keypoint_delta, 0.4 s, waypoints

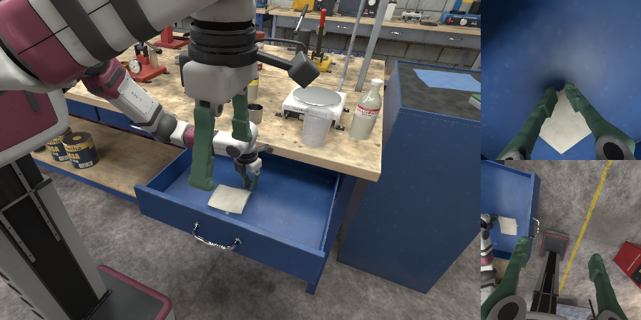R -15 199 283, 0 100 0, -41 0 -91, 100. L 51 617 699, 12 99 7, 70 -4 -71, 15. Camera 1379, 2 59 80, 100 -3 0

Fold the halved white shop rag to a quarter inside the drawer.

R500500500 L501505498501501505496501500
